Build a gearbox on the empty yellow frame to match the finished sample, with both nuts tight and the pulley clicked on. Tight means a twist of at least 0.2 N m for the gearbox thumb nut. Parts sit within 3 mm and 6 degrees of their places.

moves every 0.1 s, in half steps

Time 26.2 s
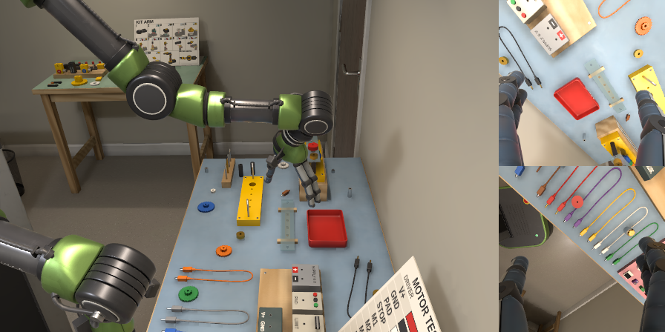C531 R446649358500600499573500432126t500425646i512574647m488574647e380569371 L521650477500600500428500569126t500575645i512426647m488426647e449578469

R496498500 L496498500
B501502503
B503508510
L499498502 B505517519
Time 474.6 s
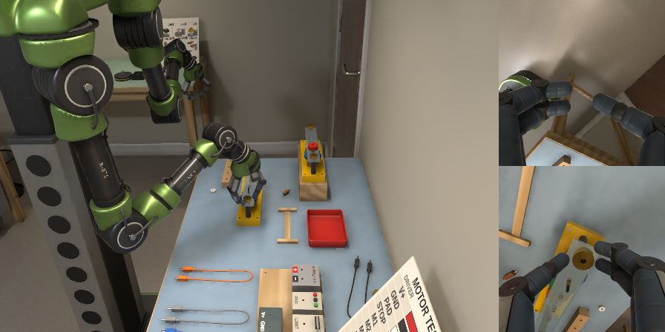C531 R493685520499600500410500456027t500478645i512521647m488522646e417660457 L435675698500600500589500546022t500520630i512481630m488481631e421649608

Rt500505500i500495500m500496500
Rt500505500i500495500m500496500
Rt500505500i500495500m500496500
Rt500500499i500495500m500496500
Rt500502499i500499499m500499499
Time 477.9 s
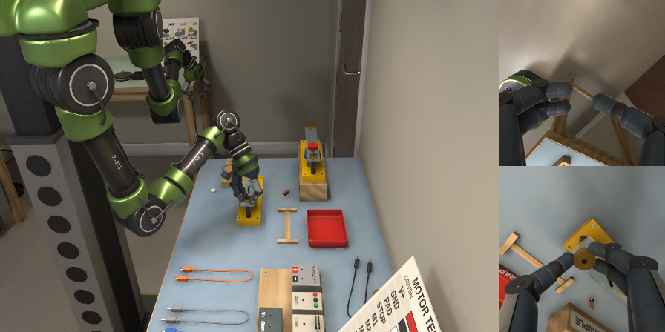C531 R492685519500600501425499567017t500483645i512516646m488519647e426658468 L435675698500600500589500546022t500520630i512481630m488481631e421649608

hold
hold
R500500500500486500500t500503499i500497499m500496499
R500500500500472500500t500501500i500501500m500500501
R500500500500460500500t500499500i500502500m500502500
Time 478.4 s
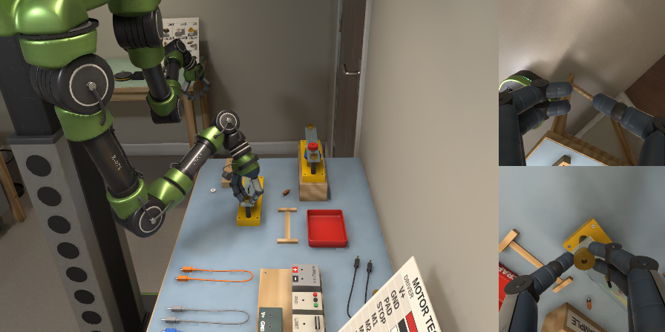C531 R492686519500600501421499561018t500483645i512516646m488519647e426658468 L435675698500600500589500546022t500520630i512481630m488481631e421649608

R501500498500456500500t500497500i500503500m500503500
R500500500500456500500t500496500i500503500m500504500
R501498498500456500500t500494500i500505500m500505500
R500498500500456500500m500502500
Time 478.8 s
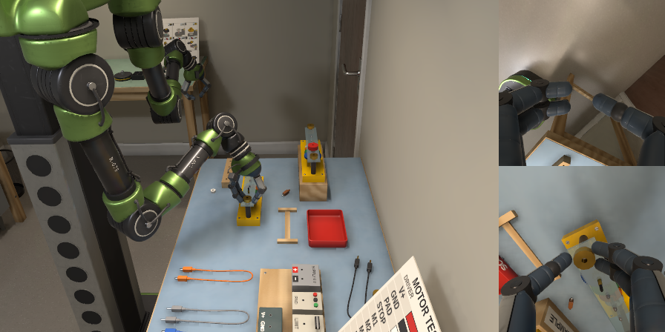C531 R493685520499600501408499539026t500478645i512520647m488523647e424659465 L435675698500600500589500546022t500520630i512481630m488481631e421649608

R499498497501458498500
R498498499501458498500
R498498499501456498500
R498500499500456500500
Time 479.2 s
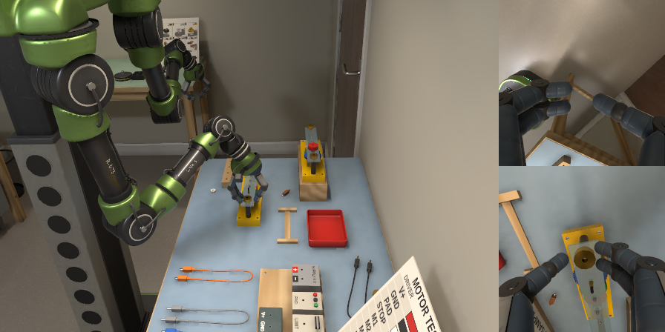C531 R493685520500600500401500513031t500475646i512523647m488524647e421659462 L435675698500600500589500546022t500520630i512481630m488481631e421649608

R498500499500456500500
R498500499500458500500
R498500499500458500500
R500498500503456499500
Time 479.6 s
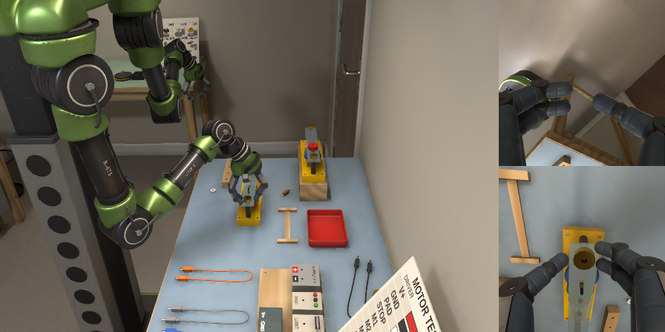C531 R493686520499600500401499487031t500475646i512523647m488524647e419660459 L435675698500600500589500546022t500520630i512481630m488481631e421649608

R499498502503456499500
R499498502501456498500
R498498499500460500500
R498498499500472500500
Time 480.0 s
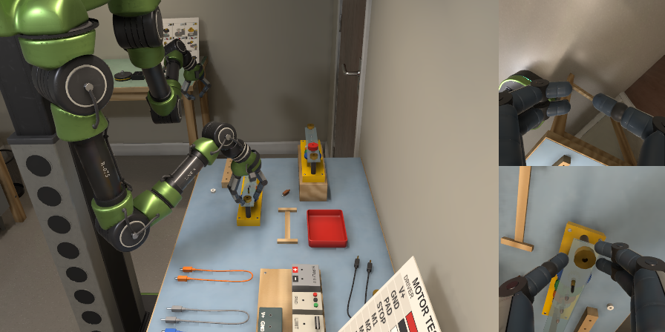C531 R493685521500600500408500462031t500475646i512523647m488524647e418660458 L435675698500600500589500546022t500520630i512481630m488481631e421649608

hold
hold
hold
hold
Rt500505500i500495500m500495500
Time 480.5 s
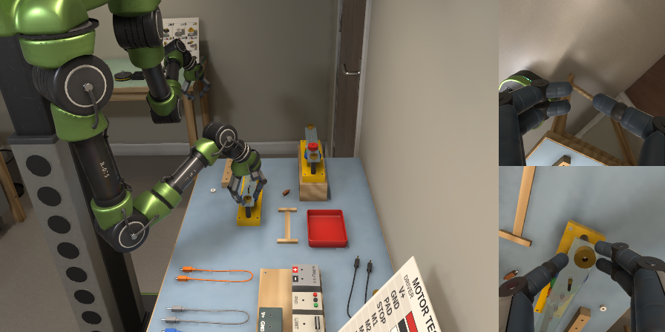C531 R493685521500600500410500456031t500476646i512523647m488524647e418660457 L435675698500600500589500546022t500520630i512481630m488481631e421649608

hold
Rt500505500i500495500m500495500
Rt500505500i500495500m500494500
Rt500505500i500500499m500499500
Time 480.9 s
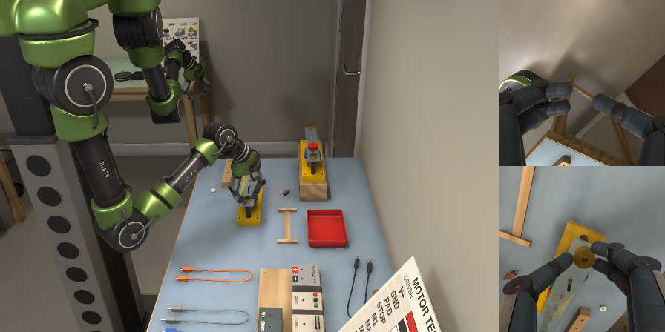C531 R493685521500600500410500456020t500482646i512519647m488519647e418660457 L435675698500600500589500546022t500520630i512481630m488481631e421649608

Rt500505500i500501500
Rt500502499i500497499m500497499
Rt500504498i500493499m500493498
Rt500505498i500492498m500492498
Rt500505498
Rm500494498
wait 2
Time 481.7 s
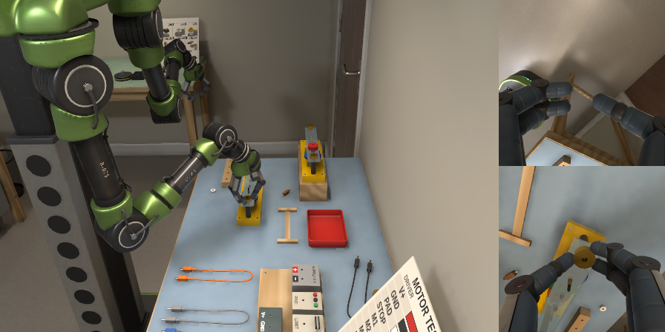C531 R493685521500600500410500456018t500483645i512518647m488518647e418660457 L435675698500600500589500546022t500520630i512481630m488481631e421649608

R501500498500514500500
R501500498500528500500
R501500498500540500500
R501500498500542500500t500506498m500493498
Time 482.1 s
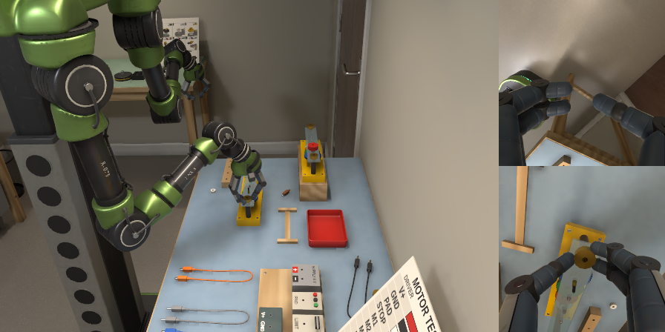C531 R493685521499600500404499472018t500483645i512518647m488518647e419660458 L435675698500600500589500546022t500520630i512481630m488481631e421649608

R499500497501544498500i500493498
R499500497501544498500t500507497m500492497
R499500497500544500500
R500500496500544500500
